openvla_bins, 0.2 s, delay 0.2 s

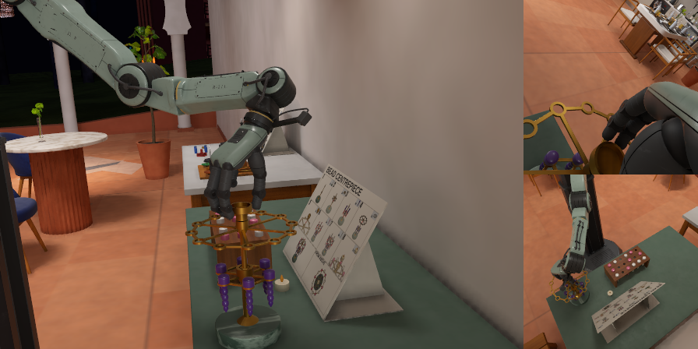R -42 64 1034, 5 97 24, -79 18 -59, 55, tips 20 19 148, 30 93 150, 8 93 150, -14 48 79. Camera 594, -5 -97 -23

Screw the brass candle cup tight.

127 128 128 126 75 116 122 128 128 128 128 128 128 128 128 128 128 128 128
